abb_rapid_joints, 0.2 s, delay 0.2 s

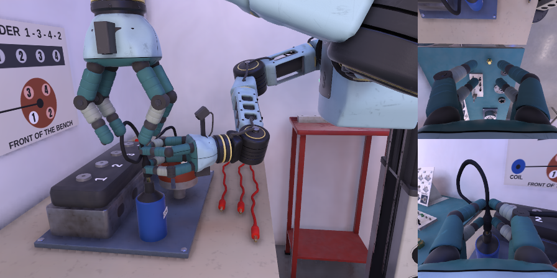R joints 75 -18 -115 81 -19 -73 -157, 457 273 180, 84 54 -1, 54 -84 0, 3, tips 18 -9 132, 19 10 132, -19 13 130, -19 -13 130. L joints 91 86 -69 106 -83 111 -151, 391 433 280, 0 0 -100, -99 -13 0, 32, tips 19 24 131, 19 -24 131, -19 -24 131, -19 24 131. Torso joints 708. Base. Camera 201 746 366, 26 -93 -28, -96 -26 -2
T_ROB_R: MoveAbsJ [75.3,-18.1,-115.0,80.8,-18.5,-72.6,-157.1], vmax, fine, tool0;
T_ROB_R: g_MoveTo 3.3;
T_ROB_R: Set_thumb [18.3,-9.4,132.3];
T_ROB_R: Set_index [18.6,10.0,132.2];
T_ROB_R: Set_middle [-18.6,13.1,130.3];
T_ROB_R: Set_ring [-18.6,-12.6,129.9];
T_ROB_L: MoveAbsJ [91.1,85.9,-68.6,106.2,-83.5,111.5,-150.9], vmax, fine, tool0;
T_ROB_L: g_MoveTo 32.3;
T_ROB_L: Set_thumb [18.6,24.2,131.1];
T_ROB_L: Set_index [18.6,-24.3,131.2];
T_ROB_L: Set_middle [-18.6,-24.3,131.2];
T_ROB_L: Set_ring [-18.6,23.8,131.2];
Set_torso [707.7];
Set_base [0.0,0.0,0.0];

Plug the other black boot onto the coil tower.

T_ROB_R: MoveAbsJ [74.6,-18.4,-115.6,79.7,-19.1,-72.3,-156.4], vmax, fine, tool0;
T_ROB_R: g_MoveTo 0.0;
T_ROB_R: Set_thumb [18.5,19.9,113.6];
T_ROB_R: Set_index [18.6,-29.5,102.5];
T_ROB_R: Set_middle [-18.6,-22.1,106.6];
T_ROB_R: Set_ring [-18.6,21.9,107.2];
T_ROB_L: MoveAbsJ [91.1,85.9,-68.6,106.1,-83.5,111.5,-151.0], vmax, fine, tool0;
T_ROB_L: g_MoveTo 32.5;
T_ROB_L: Set_thumb [18.6,24.5,131.1];
T_ROB_L: Set_index [18.6,-24.1,131.5];
T_ROB_L: Set_middle [-18.6,-24.1,131.5];
T_ROB_L: Set_ring [-18.6,24.2,131.3];
Set_base [0.0,0.2,0.0];
